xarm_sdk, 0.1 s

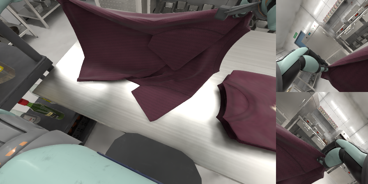R 558 -84 259, 44 0 -90, 90 1 44, 0, tips 13 37 102, 17 49 105, 5 48 105. L 545 516 259, 48 16 -87, -82 -27 -50, 0, tips 12 -33 106, 18 -43 106, 3 -39 106. Base. Head 22 52. Camera 167 30 454, 39 23 -89, 37 -93 -8
right.set_servo_cartesian([558.3, -84.2, 258.6, 154.2, 0.1, 90.3])
right.set_gripper_position(0)
right.move_thumb(13.4, 37.4, 102.0)
right.move_index(16.9, 48.7, 104.9)
right.move_middle(5.1, 48.3, 104.7)
left.set_servo_cartesian([545.2, 515.7, 258.6, -149.9, 0.0, -71.8])
left.set_gripper_position(0)
left.move_thumb(12.3, -33.2, 105.8)
left.move_index(18.1, -42.8, 105.7)
left.move_middle(3.1, -39.3, 106.0)
base.move(0.0, 0.0, 0.0)
head.move(22.0, 52.1)

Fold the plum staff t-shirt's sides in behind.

right.set_servo_cartesian([556.8, -84.3, 260.1, 154.2, 0.1, 90.3])
right.move_thumb(17.3, 63.4, 86.4)
right.move_index(16.6, 26.8, 93.6)
right.move_middle(4.4, 37.3, 99.0)
left.set_servo_cartesian([545.2, 516.3, 261.4, -150.0, 0.1, -71.8])
left.set_gripper_position(5)
left.move_thumb(17.9, -72.3, 83.0)
left.move_index(14.8, -16.9, 90.6)
left.move_middle(4.9, -26.2, 97.5)
base.move(0.2, 0.0, 0.0)
